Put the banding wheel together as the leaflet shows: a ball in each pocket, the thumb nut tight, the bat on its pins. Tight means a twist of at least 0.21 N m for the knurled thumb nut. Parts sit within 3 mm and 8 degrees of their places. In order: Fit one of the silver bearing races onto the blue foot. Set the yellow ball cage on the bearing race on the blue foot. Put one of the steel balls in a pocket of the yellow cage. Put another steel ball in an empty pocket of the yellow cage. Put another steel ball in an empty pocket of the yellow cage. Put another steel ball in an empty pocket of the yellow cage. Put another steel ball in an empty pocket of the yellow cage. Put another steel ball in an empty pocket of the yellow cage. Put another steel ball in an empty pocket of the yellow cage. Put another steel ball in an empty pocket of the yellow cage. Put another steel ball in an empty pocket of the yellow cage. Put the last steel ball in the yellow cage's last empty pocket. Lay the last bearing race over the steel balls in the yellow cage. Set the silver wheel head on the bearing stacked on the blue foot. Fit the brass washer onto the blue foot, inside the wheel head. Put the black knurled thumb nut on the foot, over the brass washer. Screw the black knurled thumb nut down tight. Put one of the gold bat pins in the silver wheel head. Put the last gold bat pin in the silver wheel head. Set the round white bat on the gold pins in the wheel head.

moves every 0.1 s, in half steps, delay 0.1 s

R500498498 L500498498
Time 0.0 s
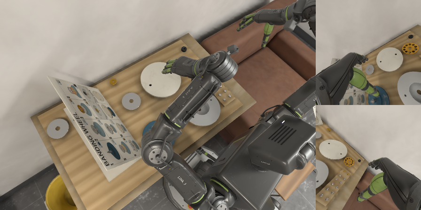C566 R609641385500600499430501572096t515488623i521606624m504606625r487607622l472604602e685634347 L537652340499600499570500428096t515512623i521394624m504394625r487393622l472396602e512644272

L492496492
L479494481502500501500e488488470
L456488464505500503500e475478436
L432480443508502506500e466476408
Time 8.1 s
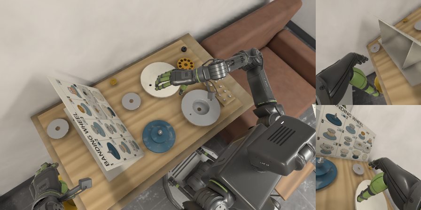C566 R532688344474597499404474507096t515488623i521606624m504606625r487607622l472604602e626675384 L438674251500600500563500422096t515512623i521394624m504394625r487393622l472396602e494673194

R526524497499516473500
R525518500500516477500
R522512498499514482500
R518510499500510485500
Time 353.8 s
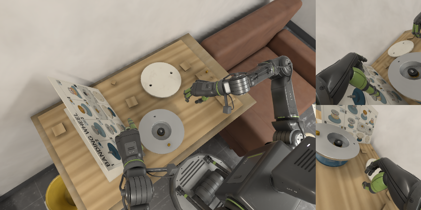C566 R561695342490599503404489527027t515526625i524567625m507568625r490540566l478539560e656669367 L493670288490591541522542412070t515512623i515396624m506457574r490460567l479461560e505676182

R560528604500498500500e590544504
R560528606e584540497
R560530606e574534491
R558530605502500500500e567530489
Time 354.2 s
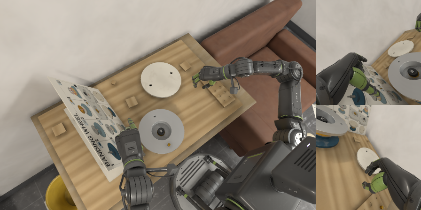C566 R574701365490599502404489526027t515526625i524567625m507568625r490540566l478539560e674678367 L493670288490591541522542412070t515512623i515396624m506457574r490460567l479461560e505676182

R558530605e557526487
R558528605e546522488
R556528595500498498500e532518490
R548524583e523514492
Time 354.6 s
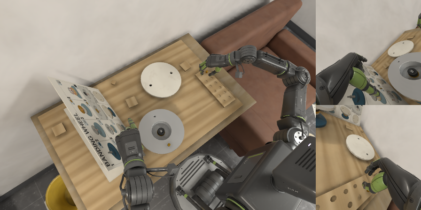C566 R586708388490599502404490525027t515526625i524567625m507568625r490540566l478539560e685683364 L493670288490591541522542412070t515512623i515396624m506457574r490460567l479461560e506675182

R531518556e515508494
R516512529
R509506512
hold
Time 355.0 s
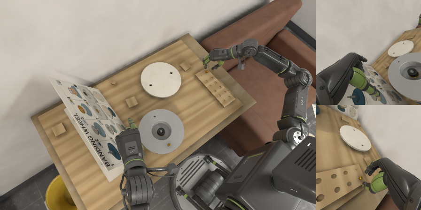C566 R591712396490599502404490525027t515526625i524567625m507568625r490540566l478539560e687684364 L493670288490591541522542412070t515512623i515396624m506457574r490460567l479461560e506675182

hold
R500498498
hold
R500498498
R497498497
hold
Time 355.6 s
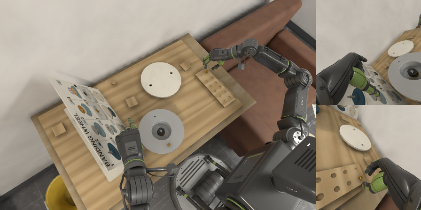C566 R590712396490599502404490525027t515526625i524567625m507568625r490540566l478539560e686684364 L493670288490591541522542412070t515512623i515396624m506457574r490460567l479461560e506675182

R499498496
hold
hold
R502498500
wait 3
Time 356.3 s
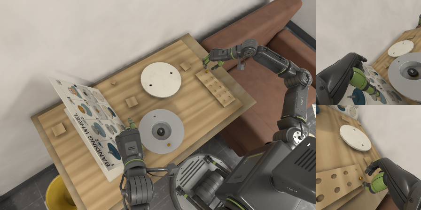C566 R590712396490599502404490525027t515526625i524567625m507568625r490540566l478539560e686684364 L493670288490591541522542412070t515512623i515396624m506457574r490460567l479461560e506675182

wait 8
R500504494t500501500i500499500m500499500
R501510489
R501516489
R502520491
R500518494
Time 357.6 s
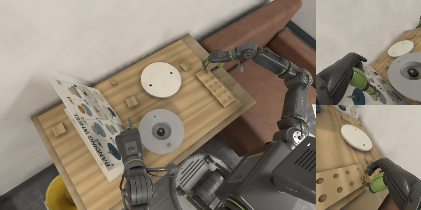C566 R590715394490599502404490525025t515527625i524566625m507567625r490540566l478539560e688685363 L493670288490591541522542412070t515512623i515396624m506457574r490460567l479461560e506675182

R500512498
R500508498
R501504498
hold
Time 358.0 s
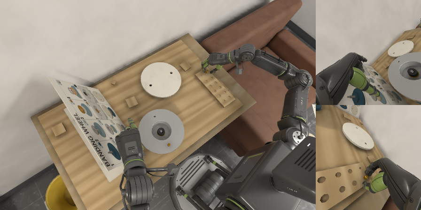C566 R590718394490600502404490525025t515527625i524566625m507567625r490540566l478539560e688686363 L493670288490591541522542412070t515512623i515396624m506457574r490460567l479461560e506675182

R502498500
Rt500506500i500495500m500495500
hold
Rt500505500i500495500m500495500
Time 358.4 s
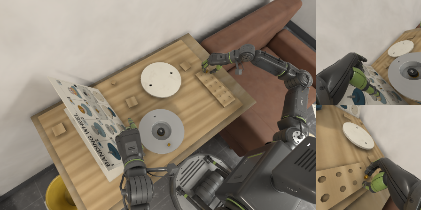C566 R590718394490599502404490525017t515531625i524563625m507563625r490540566l478539560e688686363 L493670288490591541522542412070t515512623i515396624m506457574r490460567l479461560e506675182

Rt500505500i500495500m500495500
Rt500505500i500495500m500495500
Rt500505500i500495500m500494500
Rt500505500i500494500m500494500
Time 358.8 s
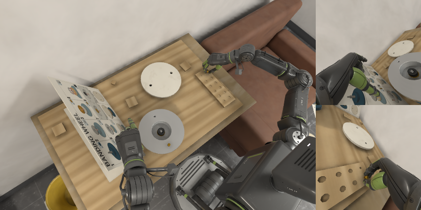C566 R590718394490599502404490525007t515536625i524557626m507557626r490540566l478539560e688686363 L493670288490591541522542412070t515512623i515396624m506457574r490460567l479461560e506675182

Rt500502499i500499499m500499499
Rt501507497i499497498m499498498r500500499l501501499
Rt501512495i498496498m499496497r500500497l501501497
Rt501514495i498494498m499494497
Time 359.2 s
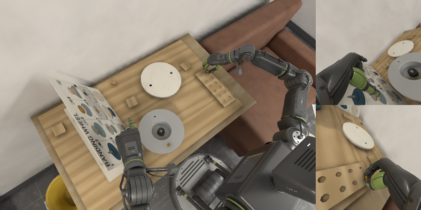C566 R590718394490600502404490525004t515538624i524557625m506556625r490540565l479539558e688686363 L493670288490591541522542412070t515512623i515396624m506457574r490460567l479461560e506675182

Rt501512496r500500497l501500497
Ri499492497r500500497
Rt501510497r500500497l500500498
Rr500500497l500500498
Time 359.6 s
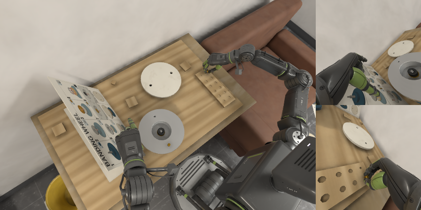C566 R590718394490600502404490525002t515539624i524556625m506556625r490540561l479540555e688686363 L493670288490591541522542412070t515512623i515396624m506457574r490460567l479461560e506675182

hold
Rr500501497l500501498
hold
R502498500
Rr499501499l500501498
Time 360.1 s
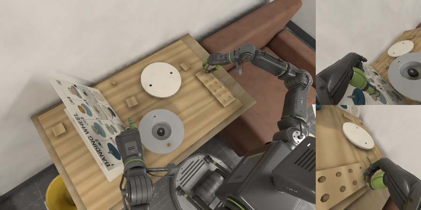C566 R590718394490600502404490525002t515539624i524556625m506556625r490541558l479541553e688686363 L493670288490591541522542412070t515512623i515396624m506457574r490460567l479461560e506675182

hold
hold
Rt500510497r500501499
hold
hold
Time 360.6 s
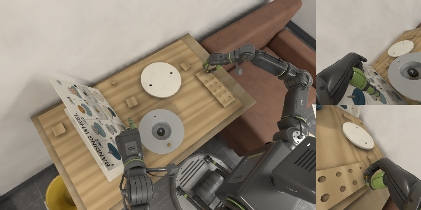C566 R590718394490599502404490525002t515539624i524556625m506556625r490542556l478541551e688686363 L493670288490591541522542412070t515512623i515396624m506457574r490460567l479461560e506675182

hold
hold
R501484498
R497472497
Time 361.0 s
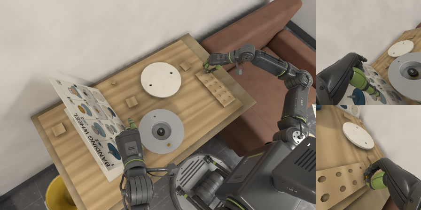C566 R591717394490599502404490525002t515539624i524556625m506556625r490542556l478541551e688686363 L493670288490591541522542412070t515512623i515396624m506457574r490460567l479461560e506675182

R482468486
R462470473500498502500
R434470453500496500500
R412472438500496500500
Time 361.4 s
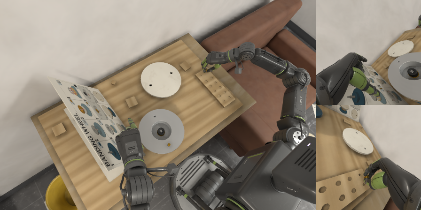C566 R582710388490599502403490524002t515539624i524556625m506556625r490542556l478541551e681684366 L493670288490591541522542412070t515512623i515396624m506457574r490460567l479461560e506675182

R399472429502496500500e418478519
R398470423502494500500e408468513
R400468418500494502500
R404470415499496502500
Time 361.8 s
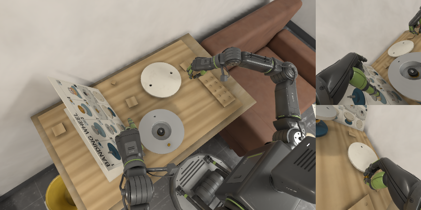C566 R559704372490599502402490520002t515539624i524556625m506556625r490542556l478541551e661678369 L493670288490591541523542412070t515512623i515396624m506457574r490460567l479461560e505676182

R409470412500496502500
R412468407500494500500e403466486
R417468402500494500500
R423470400500496502500
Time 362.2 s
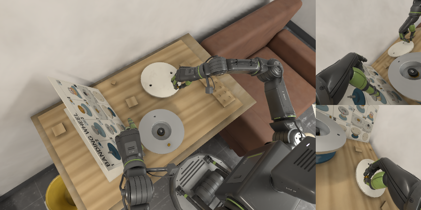C566 R539698352490600502402490516002t515539624i524556625m506556625r490542556l478541551e639671366 L493670288490591541522542412070t515512623i515396624m506457574r490460567l479461560e506675182

R426472397500496502500
R432470396500494502500e412468457
R440472402e422466452
R447476416498496500500e432474453
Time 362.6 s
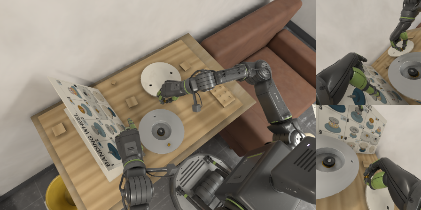C566 R523692329490599502401490513002t515539624i524556625m506556625r490542556l478541551e620664357 L493670288490591541523542412070t515512623i515396624m506457574r490460567l479461560e506675182

R464484441
R480488464500498502500t499510496i498492497r500501499
R492492486
hold
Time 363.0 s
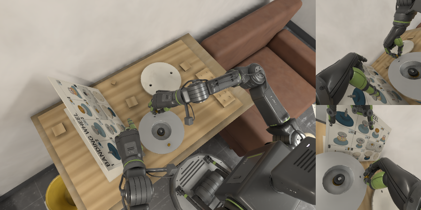C566 R517690320490599501401490511002t515539624i524555625m506556625r490543556l478541551e612662351 L493670288490591541523542412070t515512623i515396624m506457574r490460567l479461560e505675182

hold
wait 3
R504498499
R506498500
hold
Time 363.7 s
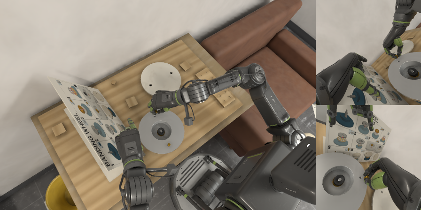C566 R517690320490599501401490511002t514539624i524555625m506556625r490543556l478541551e613662351 L493670288490591541522542412070t515512623i515396624m506457574r490460567l479461560e505675182

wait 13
R502500500
R501502498
R501504496
R500504494
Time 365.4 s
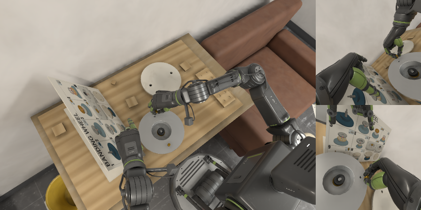C566 R517690320490599501401490511002t514539624i524555625m506556625r490543556l478541551e612662351 L493670288490591541522542412070t515512623i515396624m506457574r490460567l479461560e505675182

R499504494
R499504494
R499504494
R500504494
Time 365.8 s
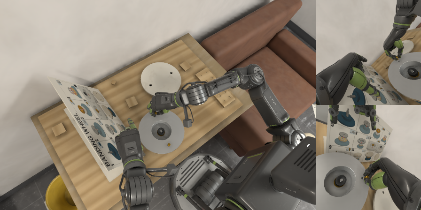C566 R516692319490599501401490511002t514539624i524555625m506556625r490543556l478541551e611663351 L493670288490591541522542412070t515512623i515396624m506457574r490460567l479461560e505675182

R501504496
R501504498
R502504500
R504504499
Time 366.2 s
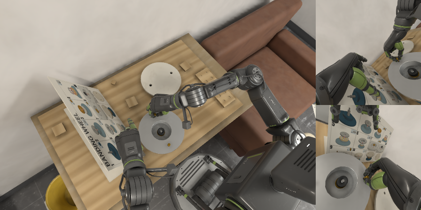C566 R515693318490599501401490511002t514539624i524555625m506556625r490543556l478541551e611664351 L493670288490591541522542412070t515512623i515396624m506457574r490460567l479461560e505675182

R504502499t501510497
R502502501
R502502501
R502504500
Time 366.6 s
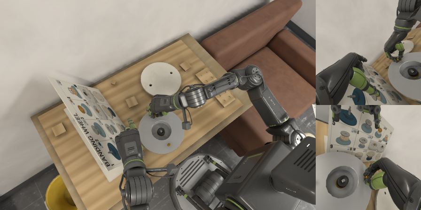C566 R515695318490599501401490511002t515539624i524555625m506556625r490543556l478541551e611664351 L493670288490591541522542412070t515512623i515396624m506457574r490460567l479461560e505675182

R504504499
R504504499
R502504501i498494498m500495498
R502506501
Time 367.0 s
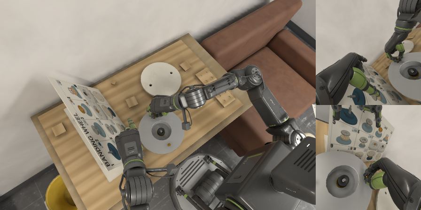C566 R515695318489599501401489511000t514541623i524554624m506555625r490543555l478541551e611664351 L493670288490591541522542412070t515512623i515396624m506457574r490460567l479461560e505675182

R502498500
hold
hold
hold
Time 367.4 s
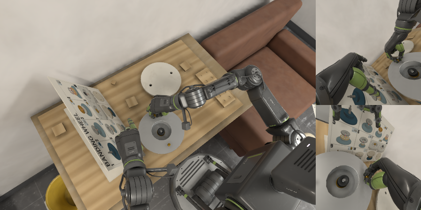C566 R515695318490599501401490511000t514540624i524555625m505556625r490543555l478541551e611664351 L493670288490591541522542412070t515512623i515396624m506457574r490460567l479461560e505675182

hold
hold
hold
hold
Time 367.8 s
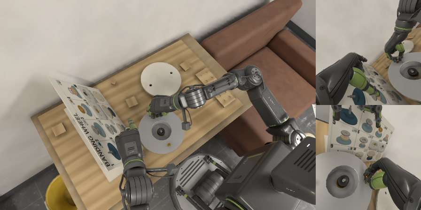C566 R515695318490599501401490511000t514540624i524555625m505556625r490543555l478541551e611664351 L493670288490591541522542412070t515512623i515396624m506457574r490460567l479461560e505675182

hold
hold
hold
hold
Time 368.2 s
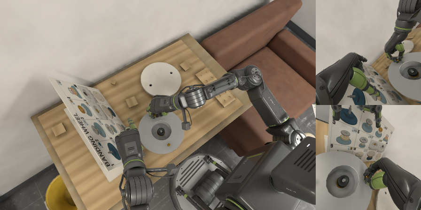C566 R515695318490599501401490511000t514540624i524555625m505556625r490543555l478541551e611664351 L493670288490591541522542412070t515512623i515396624m506457574r490460567l479461560e505675182

hold
hold
hold
hold
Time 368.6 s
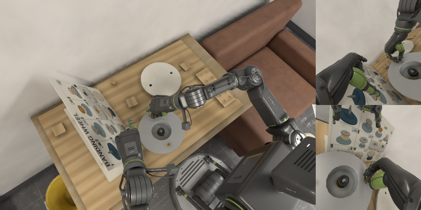C566 R515695318490599501401490511000t514540624i524555625m505556625r490543555l478541551e611664351 L493670288490591541522542412070t515512623i515396624m506457574r490460567l479461560e505675182

hold
hold
hold
hold
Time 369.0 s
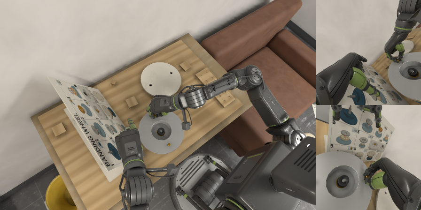C566 R515695318490599501401490511000t514540624i524555625m505556625r490543555l478541551e611664351 L493670288490591541522542412070t515512623i515396624m506457574r490460567l479461560e505675182

hold
hold
hold
hold
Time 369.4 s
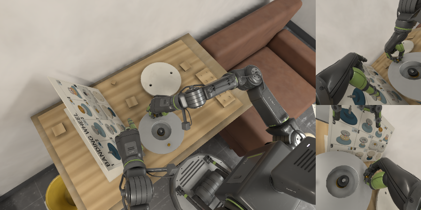C566 R515695318490599501401490511000t514540624i524555625m505556625r490543555l478541551e611664351 L493670288490591541522542412070t515512623i515396624m506457574r490460567l479461560e505675182

hold
hold
hold
hold
hold
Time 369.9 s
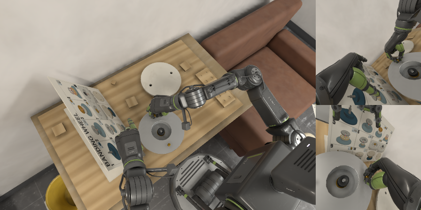C566 R515695318490599501401490511000t514540624i524555625m505556625r490543555l478541551e611664351 L493670288490591541522542412070t515512623i515396624m506457574r490460567l479461560e505675182

hold
hold
hold
hold
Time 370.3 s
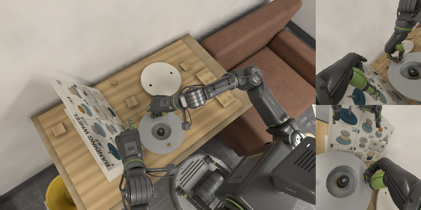C566 R515695318490599501401490511000t514540624i524555625m505556625r490543555l478541551e611664351 L493670288490591541522542412070t515512623i515396624m506457574r490460567l479461560e505675182

hold
hold
hold
hold
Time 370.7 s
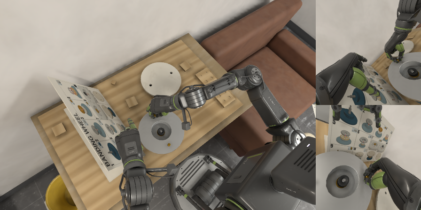C566 R515695318490599501401490511000t514540624i524555625m505556625r490543555l478541551e611664351 L493670288490591541522542412070t515512623i515396624m506457574r490460567l479461560e505675182

hold
hold
hold
hold
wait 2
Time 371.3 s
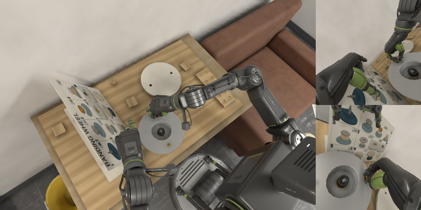C566 R515695318490599501401490511000t514540624i524555625m505556625r490543555l478541551e611664351 L493670288490591541522542412070t515512623i515396624m506457574r490460567l479461560e505675182

hold
hold
hold
hold
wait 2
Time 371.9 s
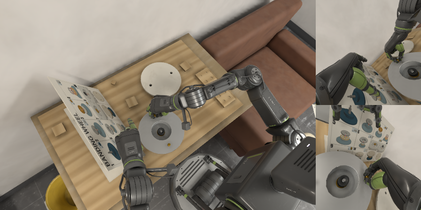C566 R515695318490599501401490511000t514540624i524555625m505556625r490543555l478541551e611664351 L493670288490591541522542412070t515512623i515396624m506457574r490460567l479461560e505675182

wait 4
Rt501508497
hold
hold
hold
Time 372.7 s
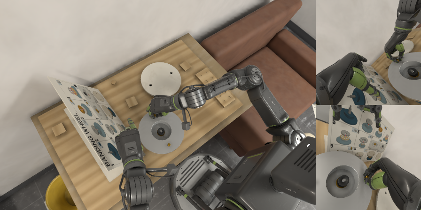C566 R515695318490599501401490511001t514539624i524555625m505556625r490543555l478541551e611664351 L493670288490591541522542412070t515512623i515396624m506457574r490460567l479461560e505675182

hold
hold
hold
hold
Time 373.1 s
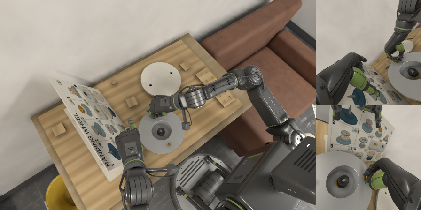C566 R515695318490599501401490511001t514539624i524555625m505556625r490543555l478541551e611664351 L493670288490591541522542412070t515512623i515396624m506457574r490460567l479461560e505675182

hold
hold
hold
hold
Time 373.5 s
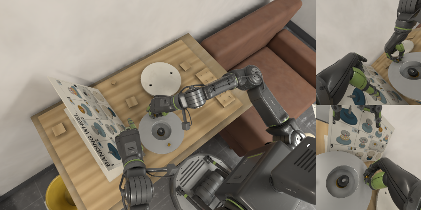C566 R515695318490599501401490511001t514539624i524555625m505556625r490543555l478541551e611664351 L493670288490591541522542412070t515512623i515396624m506457574r490460567l479461560e505675182

hold
hold
hold
hold
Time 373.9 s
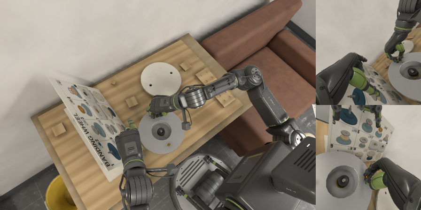C566 R515695318490599501401490511001t514539624i524555625m505556625r490543555l478541551e611664351 L493670288490591541522542412070t515512623i515396624m506457574r490460567l479461560e505675182

hold
hold
hold
hold
hold
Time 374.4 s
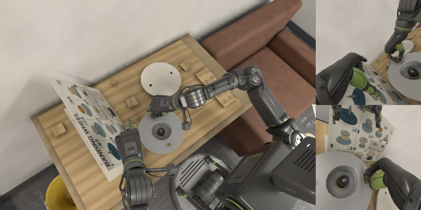C566 R515695318490599501401490511001t514539624i524555625m505556625r490543555l478541551e611664351 L493670288490591541522542412070t515512623i515396624m506457574r490460567l479461560e505675182

hold
hold
hold
hold
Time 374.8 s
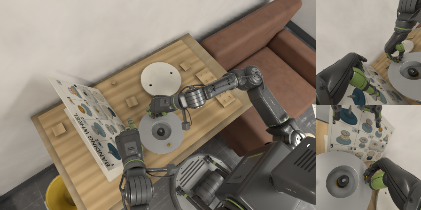C566 R515695318490599501401490511001t514539624i524555625m505556625r490543555l478541551e611664351 L493670288490591541522542412070t515512623i515396624m506457574r490460567l479461560e505675182

hold
hold
hold
hold
hold
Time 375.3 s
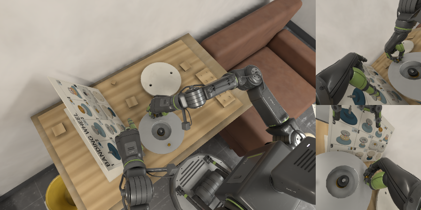C566 R515695318490599501401490511001t514539624i524555625m505556625r490543555l478541551e611664351 L493670288490591541522542412070t515512623i515396624m506457574r490460567l479461560e505675182

hold
hold
hold
hold
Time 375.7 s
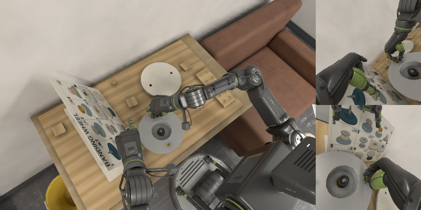C566 R515695318490599501401490511001t514539624i524555625m505556625r490543555l478541551e611664351 L493670288490591541522542412070t515512623i515396624m506457574r490460567l479461560e505675182

hold
hold
hold
hold
hold
